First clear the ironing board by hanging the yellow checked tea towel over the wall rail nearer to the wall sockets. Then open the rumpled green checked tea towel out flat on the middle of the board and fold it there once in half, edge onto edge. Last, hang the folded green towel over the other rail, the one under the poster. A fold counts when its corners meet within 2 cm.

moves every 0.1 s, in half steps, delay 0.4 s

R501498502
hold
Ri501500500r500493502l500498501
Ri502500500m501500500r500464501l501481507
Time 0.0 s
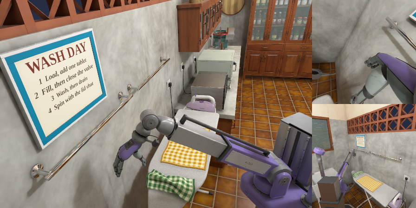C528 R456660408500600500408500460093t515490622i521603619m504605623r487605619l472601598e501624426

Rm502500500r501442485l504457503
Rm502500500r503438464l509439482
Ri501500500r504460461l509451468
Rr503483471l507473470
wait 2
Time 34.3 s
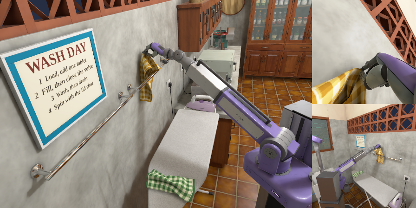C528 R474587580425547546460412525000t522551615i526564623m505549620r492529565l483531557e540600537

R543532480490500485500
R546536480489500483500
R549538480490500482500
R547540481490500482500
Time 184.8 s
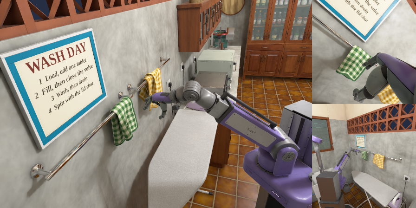C528 R483626463462590520421457544070t515505622i524590623m506590623r491532579l482532570e545608444

hold
R500500503
hold
R498500501
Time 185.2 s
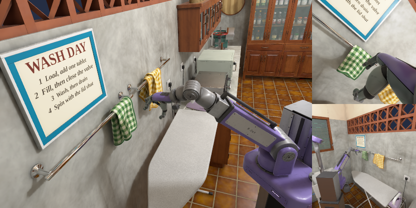C528 R483626463463591520421457544070t515505622i524590623m506590623r491532579l482532570e545608444

hold
hold
hold
hold
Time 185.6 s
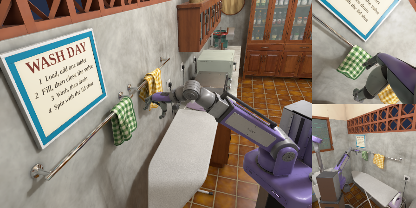C528 R483626463463591520421458544070t515505622i524590623m506590623r491532579l482532570e545608444

hold
hold
hold
hold
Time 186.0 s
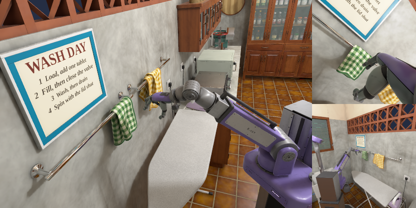C528 R482627463463591520421458544070t515505622i524590623m506590623r491532579l482532570e545608444

hold
hold
hold
hold
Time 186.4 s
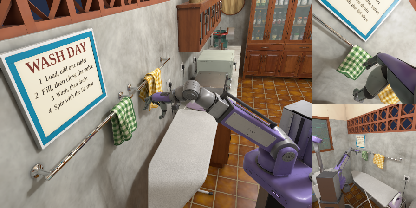C528 R482627463463591520421458544070t515505622i524590623m506590623r491532579l482532570e545608444

hold
hold
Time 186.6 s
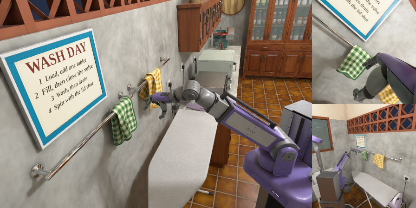C528 R482627463463591520421458544070t515505622i524590623m506590623r491532579l482532570e545608444

hold
hold
hold
hold
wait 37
done
